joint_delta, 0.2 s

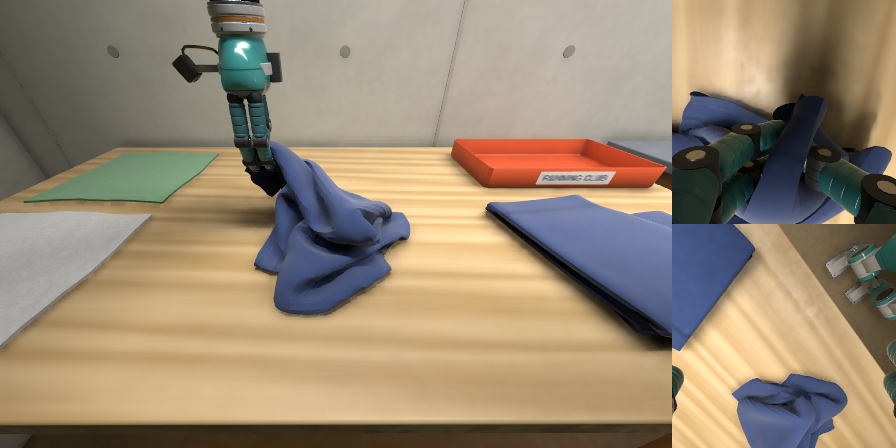R joints 91 75 -55 120 -70 101 105, 358 -217 303, 0 0 -100, -81 58 0, 126, tips 0 -75 146, 12 74 147, -12 74 147. L joints 96 37 -88 66 -81 78 49, 562 110 122, 0 0 -100, 100 3 0, 0, tips 0 11 146, 12 -5 148, -12 -4 147. Torso joints 485. Base. Head 0 35. Camera 196 0 259, 82 0 -57, 0 -100 0

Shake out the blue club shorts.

R500500500501500500500500 L513514502529494499517500t500467480i500527484m500524486 B500500500 E500500
